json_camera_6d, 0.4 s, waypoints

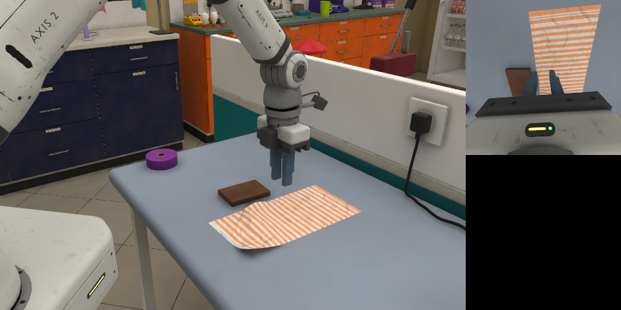R 100 44 875, 3 91 41, 54 33 -78, 24. Camera 464, -2 -91 -41
{"arm": {"position": [0.100, 0.044, 0.875], "rotation": [0.842, -0.241, 0.482, 0.538, 0.329, -0.776], "gripper": 0.024}}

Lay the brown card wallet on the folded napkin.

{"arm": {"position": [0.027, 0.039, 0.906], "rotation": [0.876, -0.220, 0.430, 0.482, 0.354, -0.801], "gripper": 0.076}}
